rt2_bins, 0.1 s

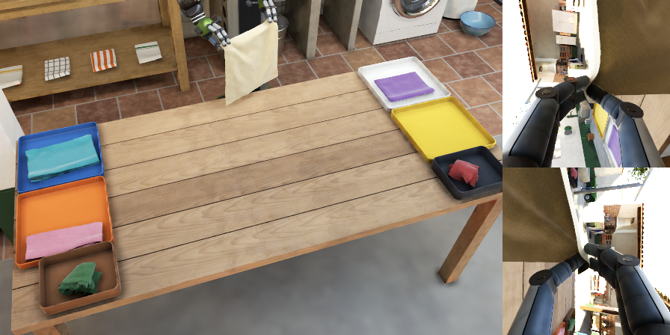R 520 -294 336, 87 45 -21, 19 10 98, 0, tips 0 -8 145, 12 5 147, -12 6 147. L 406 -53 330, 98 -5 -21, -21 1 -98, 0, tips 0 8 146, 12 -3 147, -12 -4 148. Base. Camera 2092 -697 1393, -64 21 -74, 31 95 0

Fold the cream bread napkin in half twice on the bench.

0 128 128 128 128 128 128 255 128 128 128 128 128 128 128 128 128 128 129 128 128 128 128 255 128 128 128 128 128 128 128 128 128 129 126 129
